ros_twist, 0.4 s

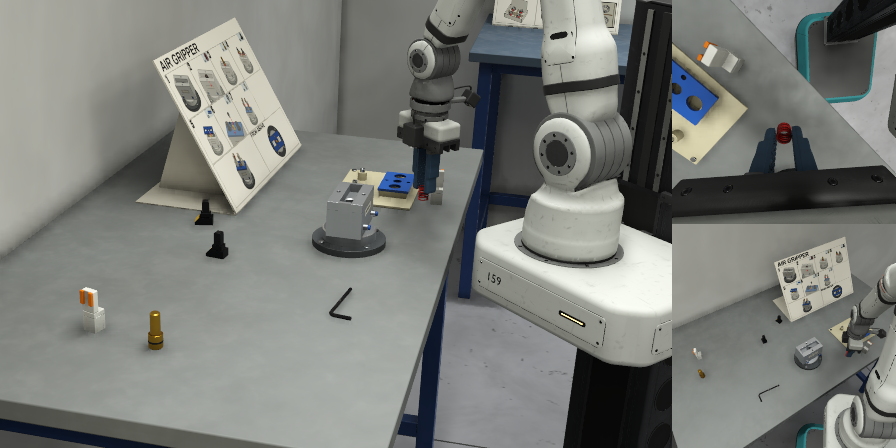R 83 -312 74, -1 -1 -100, 0 100 -1, 18. Base. Camera 1235 954 681, -56 -74 -37, -81 59 4

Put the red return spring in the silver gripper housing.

twist: {linear: {x: 0.185, y: 0.089, z: 0.112}, angular: {x: 0.00, y: -0.01, z: 0.00}}
gripper: {position: 0.008}
cmd_vel: {linear: {x: 0.000, y: 0.000}, angular: {z: 0.000}}
